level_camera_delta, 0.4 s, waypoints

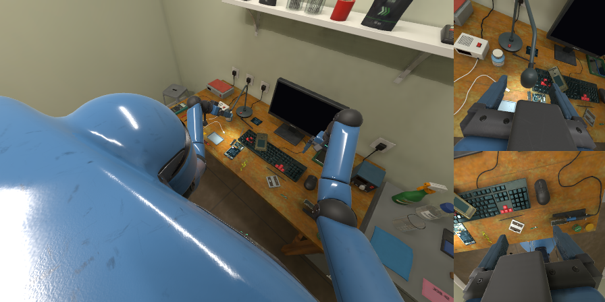R 405 576 380, 0 100 0, 70 0 -71, 94. L -21 612 728, 63 63 45, 69 -18 -70, 88. Camera 851, 0 81 58, 100 0 0

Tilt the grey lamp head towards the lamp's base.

R500500500 L537539525499500499473
